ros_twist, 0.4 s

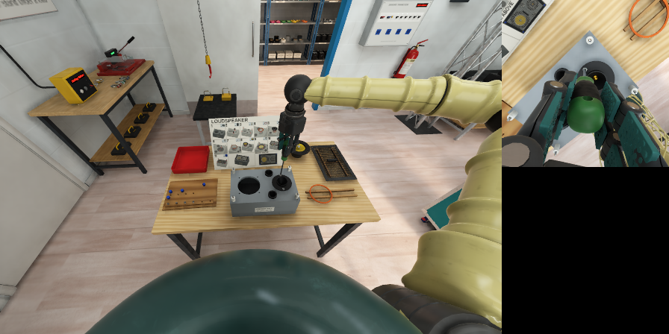R 632 -199 322, 0 0 -100, -88 -48 0, 31. Base. Head -5 48. Camera 129 -8 776, 67 -6 -74, -9 -100 0

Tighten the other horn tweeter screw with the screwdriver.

twist: {linear: {x: 0.006, y: 0.006, z: 0.000}, angular: {x: 0.00, y: 0.01, z: 1.96}}
gripper: {position: 0.000}
cmd_vel: {linear: {x: 0.000, y: 0.000}, angular: {z: 0.000}}
head: {pan: 0.00, tilt: 0.00}
